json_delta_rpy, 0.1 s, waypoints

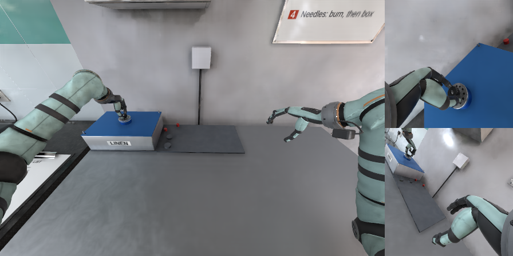R 515 -268 188, 20 26 -94, 86 41 30, 62, tips 13 2 105, 18 77 105, 3 77 105. L 679 336 135, 0 0 -100, -100 -5 0, 11, tips 17 -22 104, 15 -55 105, 6 -38 53. Base. Head 1 27. Camera 180 3 446, 79 2 -61, 2 -100 0

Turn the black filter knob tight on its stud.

{"right": {"position": {"x": 0.0, "y": -1.3, "z": -0.3}, "rotation": {"roll": 0.1, "pitch": 0.0, "yaw": 0.0}, "grip": 0.76, "thumb": {"thumb_x": 0.0, "thumb_y": 0.1, "thumb_z": -0.9}, "middle": {"middle_x": 0.2, "middle_y": 0.6, "middle_z": 0.0}}, "left": {"position": {"x": -0.2, "y": 0.0, "z": 0.3}, "rotation": {"roll": 0.2, "pitch": 0.0, "yaw": -1.2}, "grip": 0.00, "thumb": {"thumb_x": -2.3, "thumb_y": -20.9, "thumb_z": -7.0}, "index": {"index_x": 1.7, "index_y": 20.4, "index_z": -7.9}, "middle": {"middle_x": 0.0, "middle_y": 0.0, "middle_z": -0.1}}, "base": {"forward": 0.1, "left": -0.1, "turn_left": 0.1}, "head": {"pan": 0.1, "tilt": 0.1}}
